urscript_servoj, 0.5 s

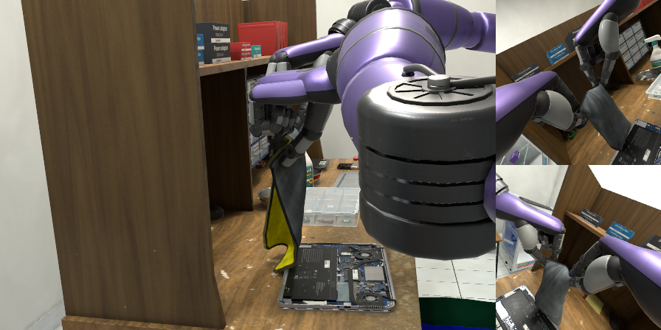R joints 120 69 -101 105 103 -42 9, 823 -388 330, 19 31 -93, 84 44 32, 0, tips 26 68 218, 42 91 221, 11 91 219, -18 75 98, -39 74 89. L joints 97 4 -80 94 34 -70 73, 821 -261 288, 35 -27 -90, -83 36 -43, 0, tips 26 -65 218, 29 -90 220, 11 -79 109, -18 -75 98, -39 -73 89. Torso joints 327. Camera 598 770 502, 27 -94 -22, -96 -26 -6
servoj([2.0941, 1.2061, -1.7565, 1.8352, 1.7953, -0.7265, 0.1625]) # right
rq_move(255) # right
set_thumb([0.026, 0.068, 0.218]) # right
set_index([0.042, 0.091, 0.221]) # right
set_middle([0.011, 0.091, 0.219]) # right
set_ring([-0.018, 0.075, 0.098]) # right
set_little([-0.039, 0.074, 0.089]) # right
servoj([1.6855, 0.0648, -1.3960, 1.6370, 0.5884, -1.2191, 1.2699]) # left
rq_move(255) # left
set_thumb([0.026, -0.065, 0.218]) # left
set_index([0.029, -0.090, 0.220]) # left
set_middle([0.011, -0.079, 0.109]) # left
set_ring([-0.018, -0.075, 0.098]) # left
set_little([-0.039, -0.073, 0.089]) # left
set_torso([0.327])

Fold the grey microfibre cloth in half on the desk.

servoj([2.2309, 1.1848, -1.8511, 2.0187, 1.2540, -0.8389, 0.7217]) # right
set_thumb([0.029, 0.096, 0.208]) # right
set_index([0.038, 0.075, 0.214]) # right
set_middle([0.010, 0.080, 0.214]) # right
set_ring([-0.018, 0.076, 0.097]) # right
set_little([-0.038, 0.074, 0.089]) # right
servoj([1.8326, -0.0287, -1.4186, 1.6066, 0.5879, -1.5427, 1.4012]) # left
set_thumb([0.029, -0.093, 0.208]) # left
set_index([0.034, -0.063, 0.209]) # left
set_ring([-0.017, -0.075, 0.098]) # left
set_little([-0.038, -0.072, 0.089]) # left
set_torso([0.330])
